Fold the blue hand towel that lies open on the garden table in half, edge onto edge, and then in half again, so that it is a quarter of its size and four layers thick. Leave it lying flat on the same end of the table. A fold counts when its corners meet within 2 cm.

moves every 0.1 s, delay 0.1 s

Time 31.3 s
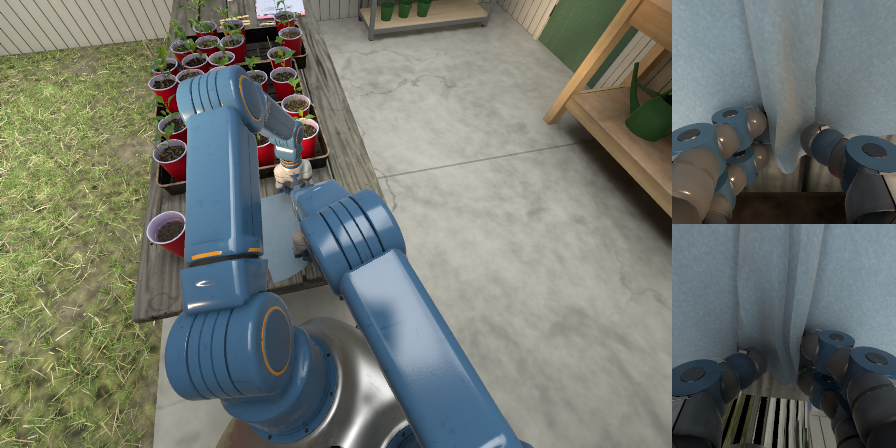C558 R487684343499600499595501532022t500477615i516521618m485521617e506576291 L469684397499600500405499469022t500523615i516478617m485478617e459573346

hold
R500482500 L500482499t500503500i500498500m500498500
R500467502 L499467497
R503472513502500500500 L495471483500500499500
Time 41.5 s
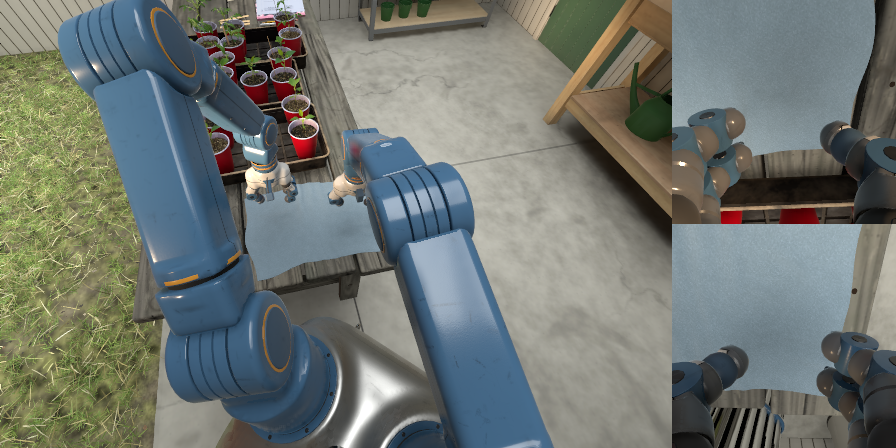C558 R510661368498599514597498523049t500463616i516535618m485536617e522567295 L460661374499600500403499474050t500537616i515464617m485464617e449545329

R471494463493498500500 L528494533
R472496463493498500500 L527496532
R475498467494499500500 L525498529
R480499474495499500500 L520499523500499500500
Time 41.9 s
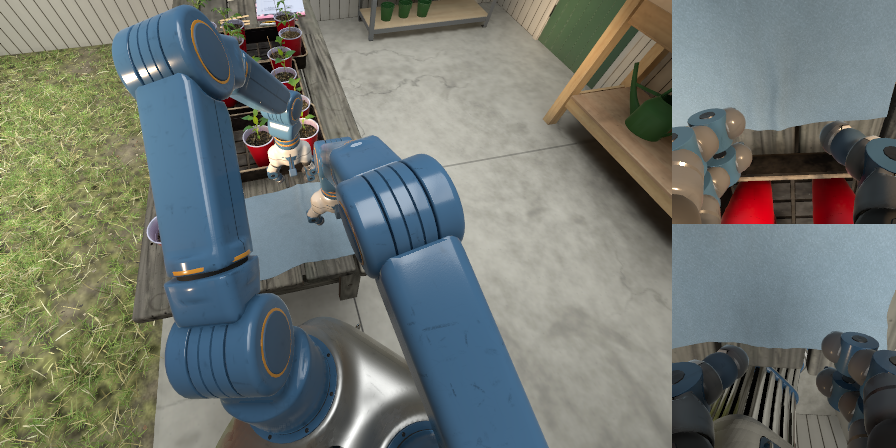C558 R498658351499600504597500526049t500463616i516535618m485536617e515559288 L472658389500600499404499473050t500537616i515464617m485464617e456551335

R489499485 L511499513
hold
R499500499
hold
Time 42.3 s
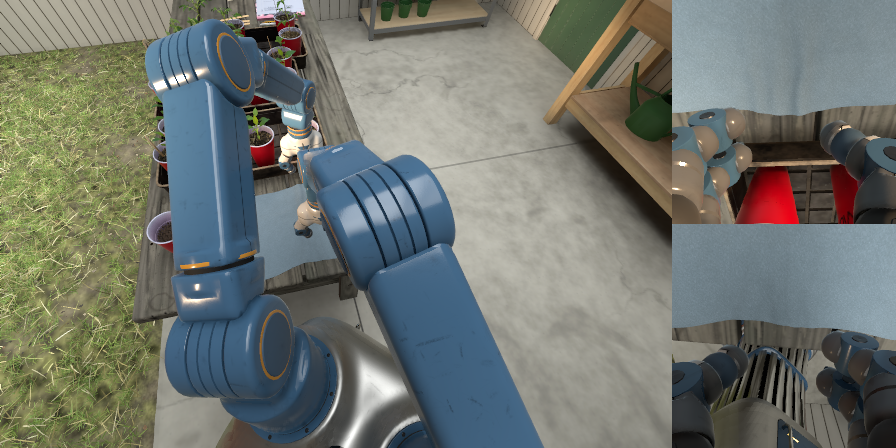C558 R493658344499600500596501526049t500463616i516535618m485536617e512557286 L478657396499600499404499473050t500537616i515464617m485464617e460555338

R500500500
hold
R501509501 L499510502
R502527502 L499529508501501500500
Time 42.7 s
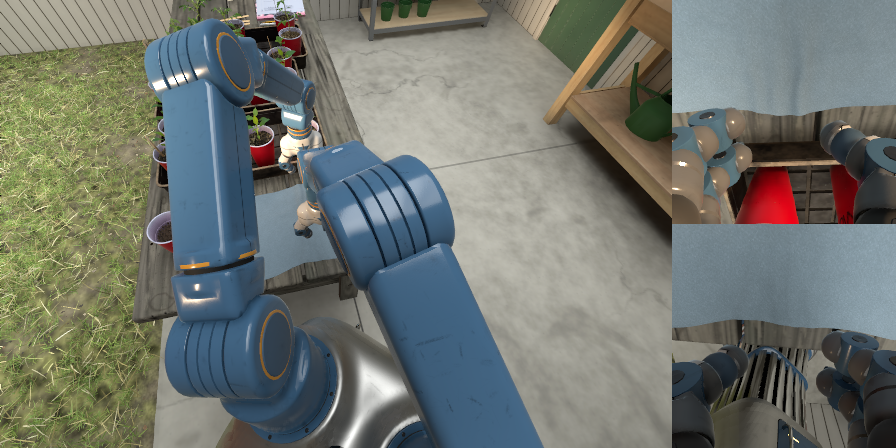C558 R493658344499600500596501526049t500463616i516535618m485536617e512557286 L478658396500600499404499473050t500537616i515464617m485464617e460555338

R502540502 L499542510
R502543501 L499545508
R501538500 L499539504
R500531500 L499530501
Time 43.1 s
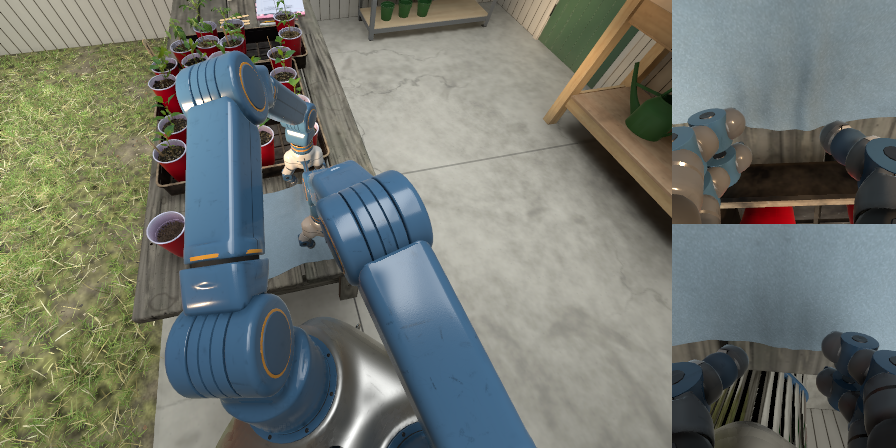C558 R493675345499600499596501527049t500463616i516535618m485536617e511567290 L477676399499600499404499473050t500537616i515464617m485464617e462567344

R500524500 L499523500
R500518500 L500518500
R500511499 L500511499
R500504499 L499504500
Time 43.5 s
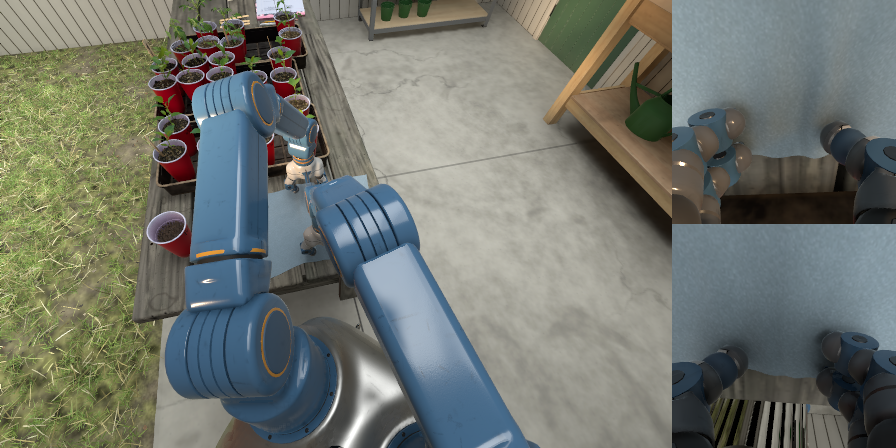C558 R493685345499600499596501526049t500463616i516535618m485536617e510576293 L477686399499600500404499474050t500537616i515464617m485464617e463576347

hold
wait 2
R500500500 L501500500
R500502500 L500502499
R500503500 L500503499
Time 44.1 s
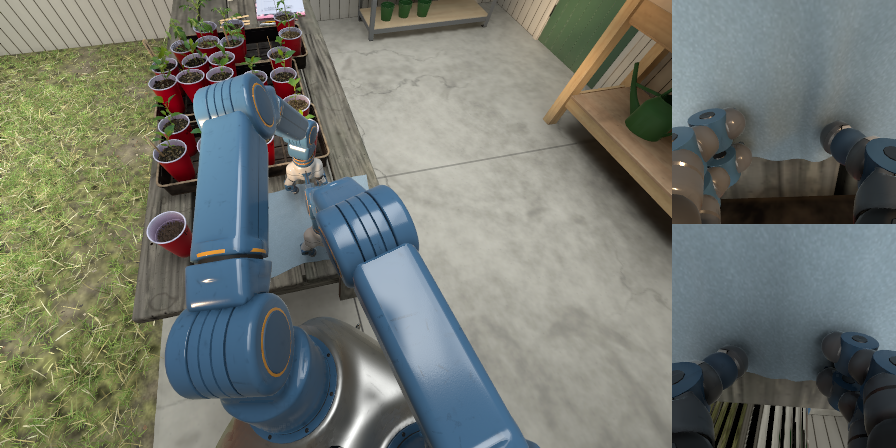C558 R493686345499600499596501526049t500463616i516535618m485536617e510577293 L477686400499600500404499473050t500537616i515464617m485464617e463577347

R500503500 L500503500
R500503499 L500504500
Ri499501500
hold
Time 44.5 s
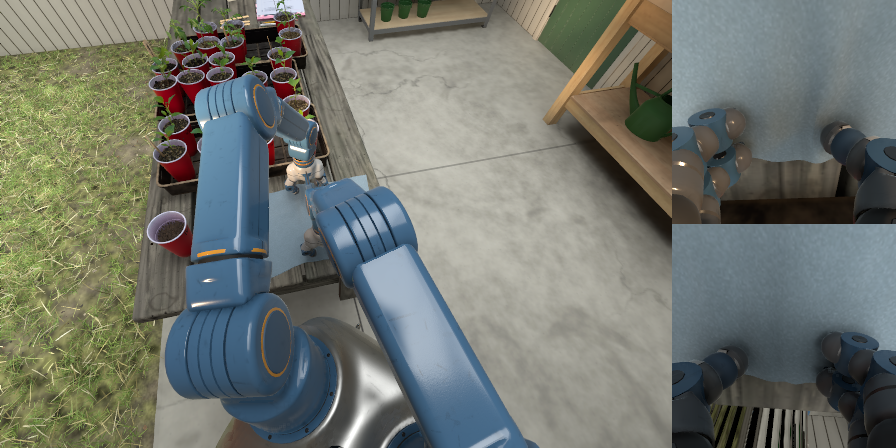C558 R494687345499600500596501526049t500463616i516535617m485536617e510577294 L477687400499600500404500473050t500537616i515465617m485465617e463577348

Rm500500501
hold
R500503500i499501500 Li499500500
hold
Ri500501500
Lt500499500m499500500
Rm501500501
Rt500499501 Lm499499501
R499503499t500505500i500496500m500495500 L498503499t500495500i500504500m500504500
R497503499 L497504499
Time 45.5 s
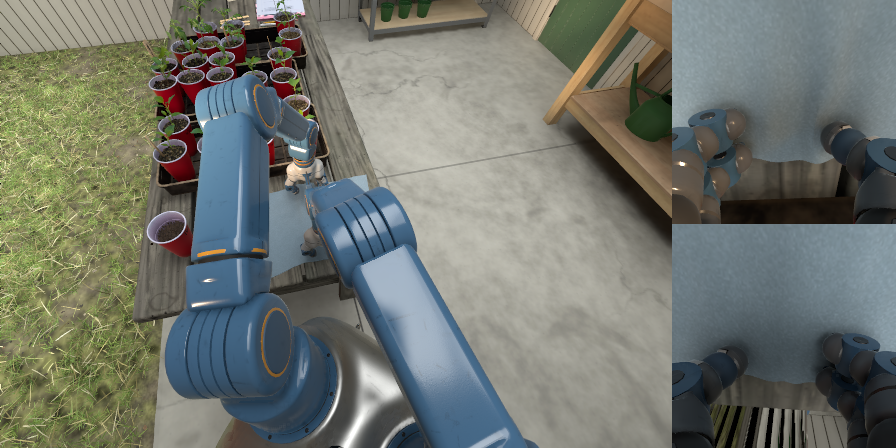C558 R494687345500600500596500527050t500463616i515536617m485535617e510577294 L477687400499600500404499473050t500537616i515465617m485465617e463577348

R496503499m500495500 L496504499500500500500i500505500m500505500
R496503499t500505500i500495500m500495500 L497504498t500495500i500504500m500505500
R497503499t500505500m500495500 L497503499t500495500i500504500m500504500
R497503499t500505500i500496500 L497504499i500504500m500504500
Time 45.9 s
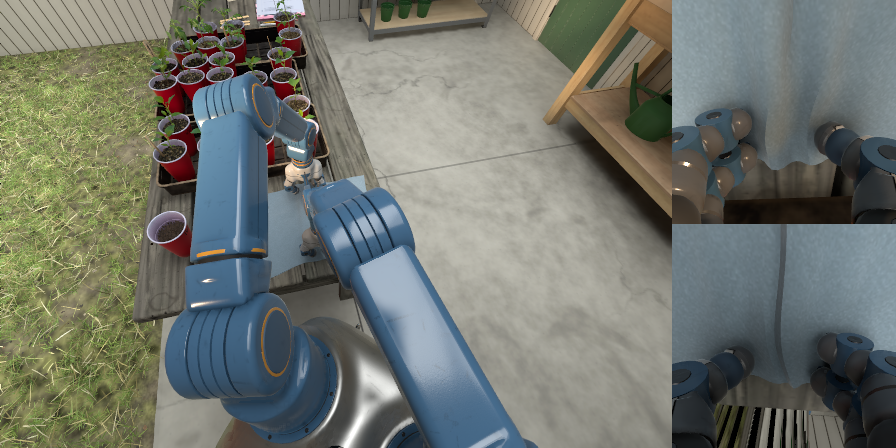C558 R492687345499600500596501527040t500468616i515531617m485530617e509578294 L476687400499600501404499473040t500532616i515469617m485469617e462577348

R497503499t500505500i500496500m500496500 L497504499t500496500i500504500m500504500
R497503499t500505500i500496500m500496500 L497503498t500496500i500504500m500504500
R497503499t500505500i500496500m500496500 L496503498t500496500i500504500m500504500
R497503499t500504500i500496500m500496500 L496504498t500496500i500504500m500504500
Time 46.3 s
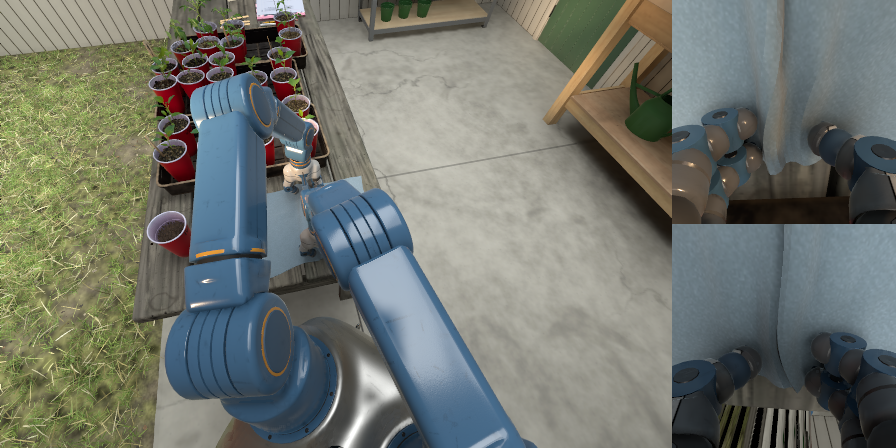C558 R491687345499600500596501527030t500474616i515527617m485526617e509578293 L475687399499600501404499473032t500527615i515473617m485473617e461577347

R497503499t500504500i500496500m500496500 L497504498t500497501i500504501m500504501
R497504499t500504500i500496500m500496500 L497504499t500497501i500504501m500504501
R497504499t500504500i500496500m500496500 L496504498t500497501i500504501m500504501
R497503499t500504500i500496500m500496500 L496504498t500496500i500505500m500505500
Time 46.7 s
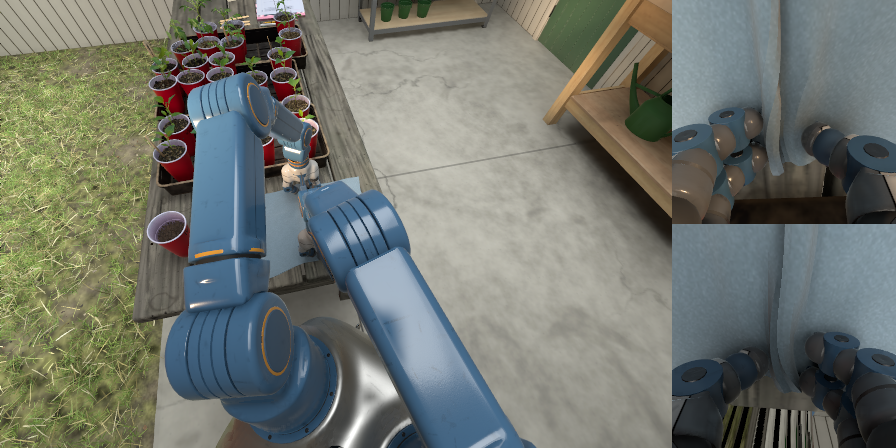C558 R489687344499600500596501526022t500478615i515523617m485522617e508578293 L473687399499600501404500473024t500523616i515477618m485477618e461576347

R497503499t500504501i500496501m500496501 L496504498t500496501i500506500m500506500
R496504499i500496501m500496501 L495504498t500496501i500506500m500506500
R496504498t500504500i500496500m500496500 L495504498t500496501i500505500m500505500
R496504498t500504500i500495500m500495500 L496504498t500496500i500505500m500506500
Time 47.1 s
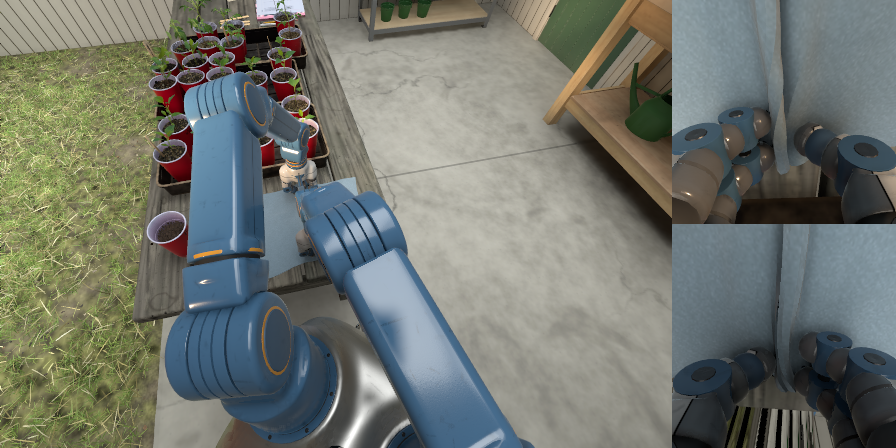C558 R488687344499600500596501526012t500483616i515519618m484518617e507578293 L472687399499600501404500473012t500518616i515483618m485483618e459576347

R497504498i500495500m500495501 L497504499t500497499i500503499m500503499
Ri500495501 L498504499t500492495i500508496m500508496
Rt500504498i500496498m500497498 Lt500488493i500511494m500510494
Rt500510494i500492495m500493495 Lt500491495i500508496m500508496
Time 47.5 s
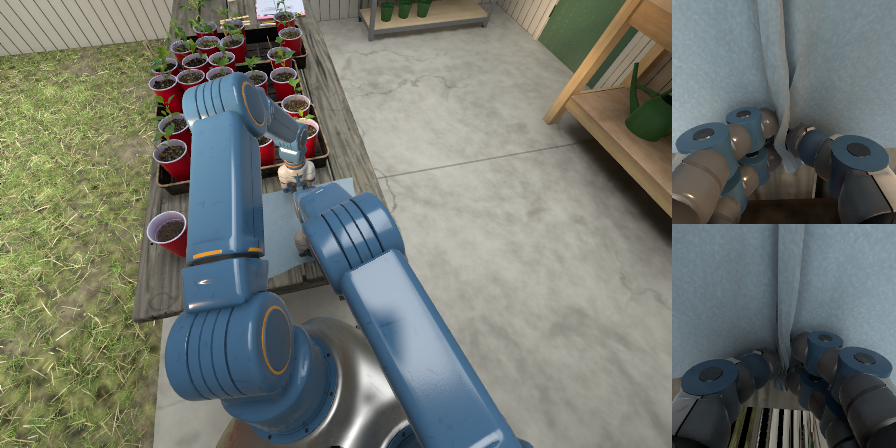C558 R487687344499600500596501527004t500486615i515513618m484512617e506578292 L471687398499600501404500473001t500512614i515488616m485489616e459576347

Lt500494497i500505498m500505498
Rt500506497i500496498m500497498 Lt500497498i500502499m501502499
Rt500502499i500498499
Rt500502500i500499500m500499500 Lt500498499i501501499m501501499
R500498499t500501500 L500498500t500499500i501500500m501500500
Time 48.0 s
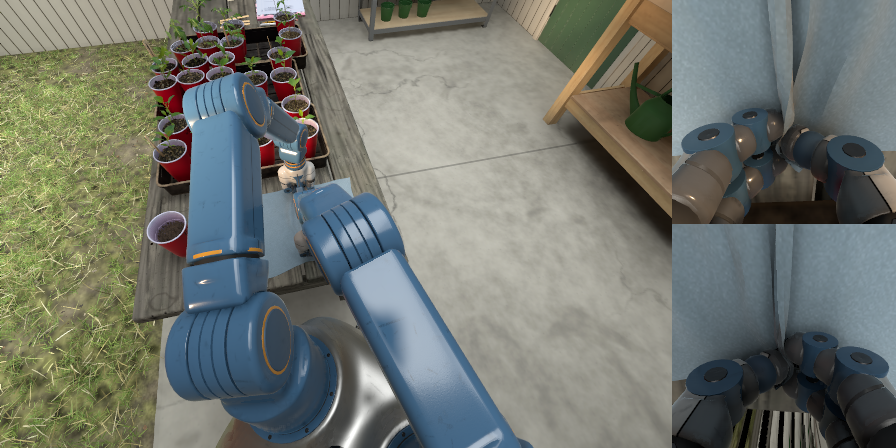C558 R487687344499600500596501526000t500491613i515510615m484510615e506579292 L471688398499600500404499473000t500509613i515491615m484492614e459576347

R500491499 L500491500
R500482500 L500481500
R500472500 L500472499
R500466499 L500467500
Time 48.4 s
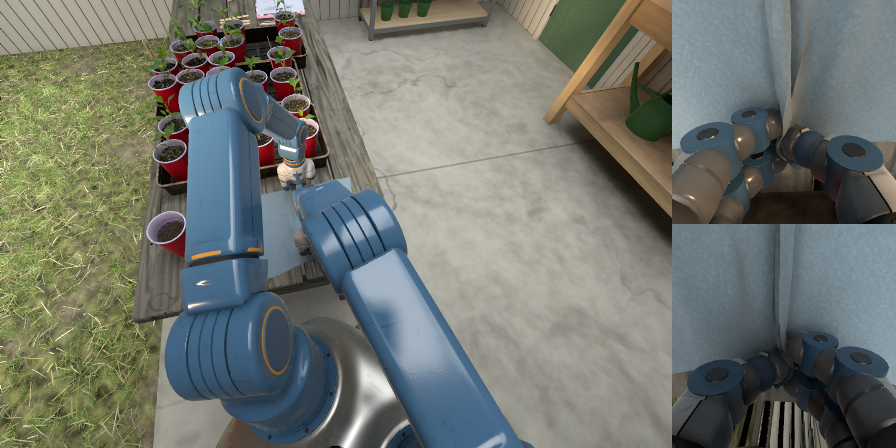C558 R487683343499600500596501526000t500491614i515510616m484510615e506575291 L471683398499600500404500473000t500510613i515491615m484492615e459573346

R500464500 L500465500
R500473500 L500472500
R500487500 L500486500
L500497500t500499500m501500501
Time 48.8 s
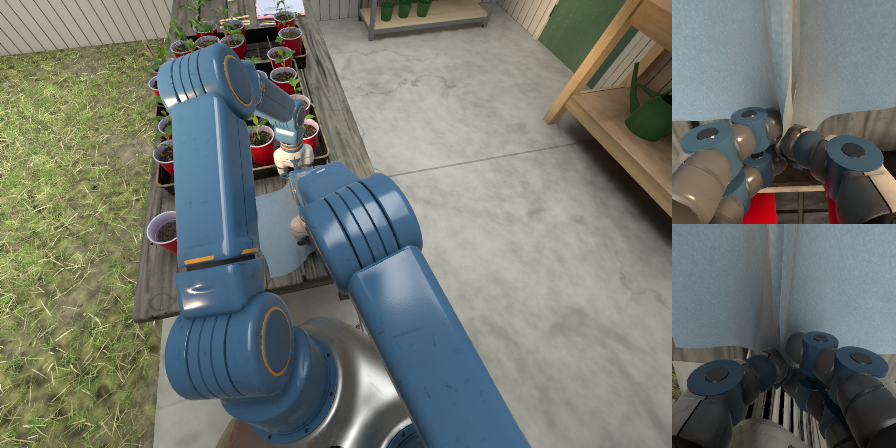C558 R487669344499600500596501527000t500491614i515510616m484510615e508565288 L471670398499600501404500473000t500510613i515491615m484491615e458563342

hold
hold
R500500499
Li500501500m500501499
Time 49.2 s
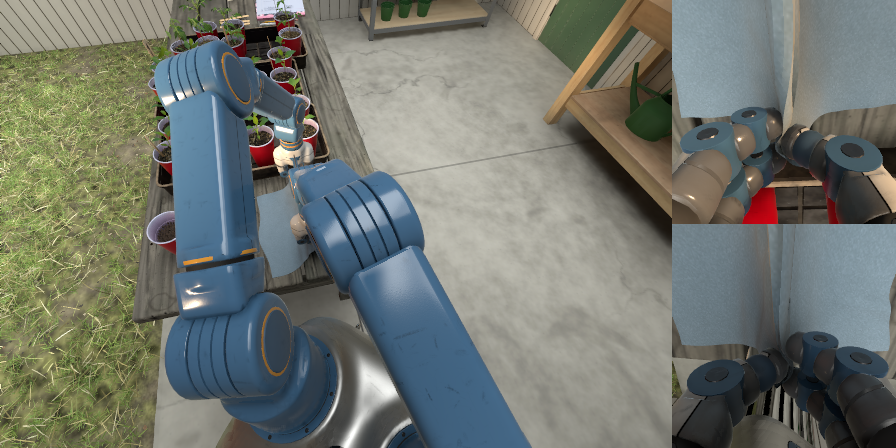C558 R487669343499600499596501526000t500491614i515510616m484510615e508565288 L471669398499600500404499473000t500509614i516491615m485491616e458563342

hold
R500499500500499500500 L500499500
R503487503500496500500 L497487502500497500500m500501500
R507472508501493500500 L493472506500493500500i500501500
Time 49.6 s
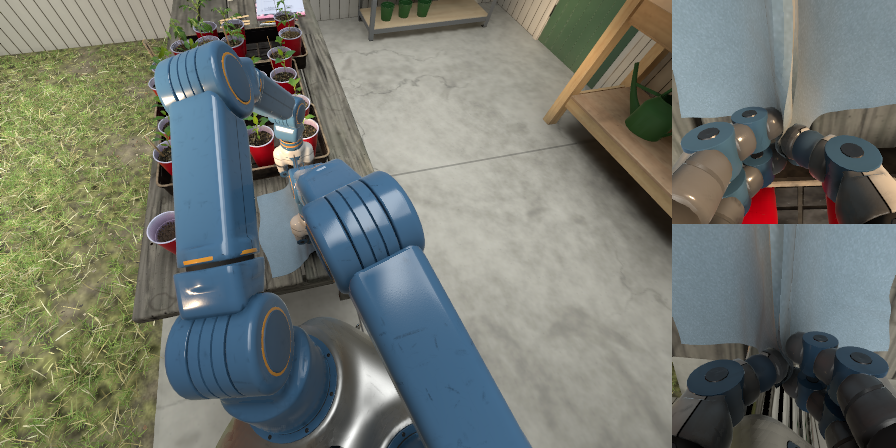C558 R488668343499600499596501528000t500491614i515510616m484510615e508565288 L471668398499600500404499473000t500509614i516491615m485491615e458563342

R511465514501489500500 L489465508500488500500
R514467519500485499500 L486467507500485500500
R514473523500483499500 L484473506500483499500m500502500
R514478524500482500500 L483478505500482499500
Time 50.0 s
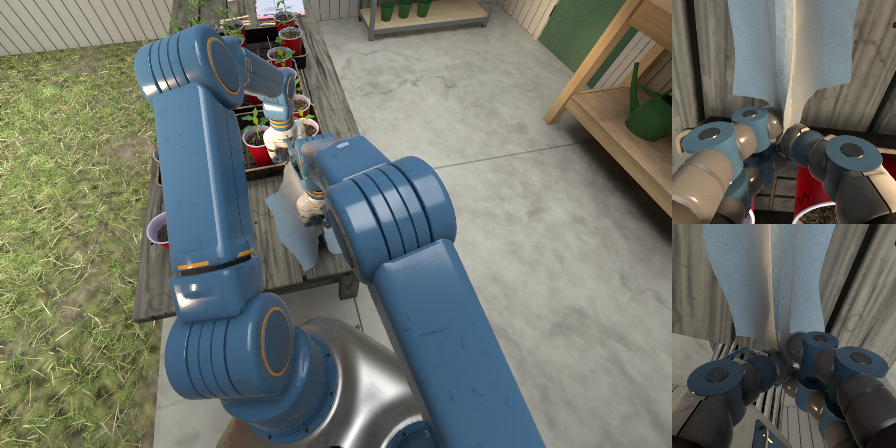C558 R493654351500600500589500546000t500491614i515510616m484510615e513559288 L466654401500600501411500455000t500510614i516491616m485491616e456556338

R514482523500482500500 L483482503500482500500i500501500
R514484523500482500500m501499500 L485484501500483500500m500501500
R514486523500483500500 L487486500500483500500
R513488523500483500500 L487488500499482500500i500502500
